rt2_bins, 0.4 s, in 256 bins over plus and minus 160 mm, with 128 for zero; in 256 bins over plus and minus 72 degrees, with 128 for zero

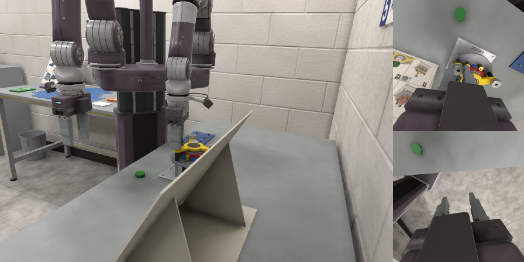R 294 -327 147, 0 0 -100, 70 -72 0, 50. L 373 -54 117, 0 0 -100, -78 63 0, 25. Base. Camera 1067 -377 409, -83 47 -31, 48 88 4

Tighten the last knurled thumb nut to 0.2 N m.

0 128 128 128 128 128 128 120 128 128 128 128 129 76 255 128 128 128
